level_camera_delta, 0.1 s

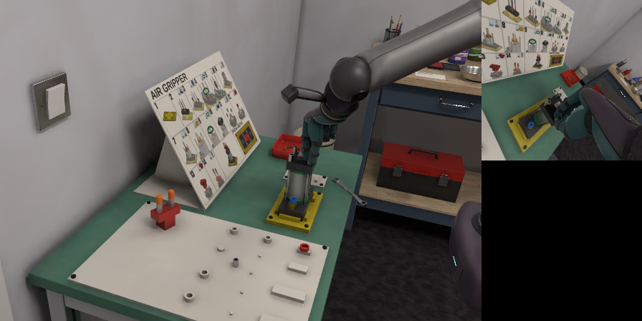R 180 435 889, 0 100 -1, -12 1 99, 0, tips 14 38 124, 23 53 125, 6 53 125, -10 43 56, -22 41 51. Base. Camera 588, 3 46 89, 100 -6 0

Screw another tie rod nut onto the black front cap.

R499500500500571500499t502511496i499495498m500496498r500499500l500500500 B500500500
